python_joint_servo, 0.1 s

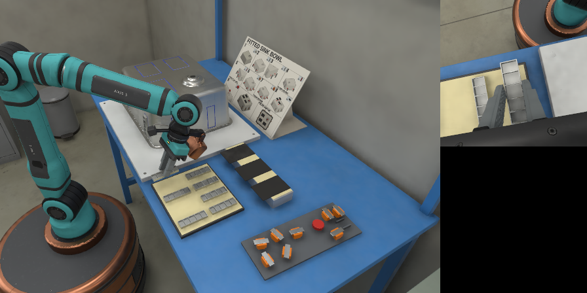R joints 53 -4 110 -16 94 -37, 300 -410 56, -42 10 -90, 24 97 0, 25. Base. Camera -126 -1105 794, 55 56 -63, 71 -70 0
arm.servo_j([0.917, -0.071, 1.919, -0.273, 1.646, -0.645])
arm.gripper.move(0.025)
base.move(0.000, 0.000, 0.000)

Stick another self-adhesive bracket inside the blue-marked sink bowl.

arm.servo_j([0.935, -0.210, 2.003, -0.180, 1.566, -0.680])
arm.gripper.move(0.000)
